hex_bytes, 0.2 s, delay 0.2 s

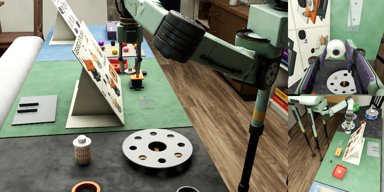R -43 380 1069, 0 100 0, 99 0 14, 38. Base. Camera 549, 1 41 91, 100 -1 0

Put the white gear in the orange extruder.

800800800800800800BF179C610801
